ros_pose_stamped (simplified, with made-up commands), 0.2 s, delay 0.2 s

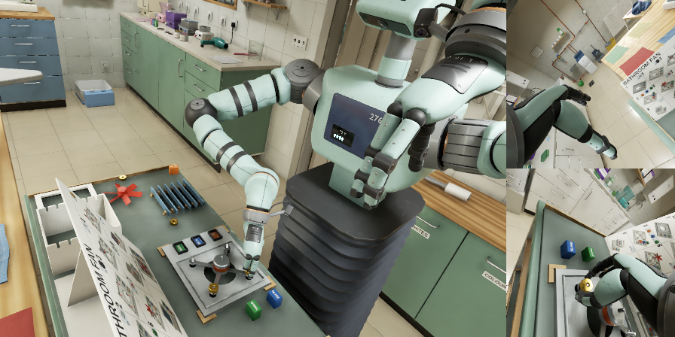R 371 -8 902, 1 -2 -100, 76 65 0, 14, tips 15 21 104, 17 59 106, 6 38 53. L 511 267 1369, 0 0 -100, -100 0 0, 81, tips 13 10 103, 18 -89 104, 3 -90 105. Base. Camera 797 367 1512, -62 -60 -51, -75 65 14
right_pose: {position: {x: 0.3709, y: -0.0082, z: 0.9025}, orientation: {x: 0.419, y: 0.908, z: -0.006, w: 0.008}}
right_gripper: {position: 0.0143}
right_thumb: {thumb_x: 0.0150, thumb_y: 0.0215, thumb_z: 0.1040}
right_index: {index_x: 0.0169, index_y: 0.0587, index_z: 0.1057}
right_middle: {middle_x: 0.0057, middle_y: 0.0380, middle_z: 0.0529}
left_pose: {position: {x: 0.5111, y: 0.2675, z: 1.3685}, orientation: {x: -0.707, y: 0.707, z: -0.001, w: 0.001}}
left_gripper: {position: 0.0806}
left_thumb: {thumb_x: 0.0127, thumb_y: 0.0103, thumb_z: 0.1033}
left_index: {index_x: 0.0178, index_y: -0.0890, index_z: 0.1043}
left_middle: {middle_x: 0.0034, middle_y: -0.0895, middle_z: 0.1053}
base: {forward: 0.0000, left: 0.0000, turn_left: 0.000}

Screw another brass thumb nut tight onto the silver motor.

right_pose: {position: {x: 0.3714, y: -0.0079, z: 0.9036}, orientation: {x: 0.140, y: 0.990, z: -0.002, w: 0.000}}
right_gripper: {position: 0.0145}
right_thumb: {thumb_x: 0.0151, thumb_y: 0.0213, thumb_z: 0.1040}
right_index: {index_x: 0.0172, index_y: 0.0585, index_z: 0.1052}
right_middle: {middle_x: 0.0057, middle_y: 0.0381, middle_z: 0.0527}
left_pose: {position: {x: 0.5111, y: 0.2676, z: 1.3682}, orientation: {x: -0.707, y: 0.707, z: -0.001, w: 0.000}}
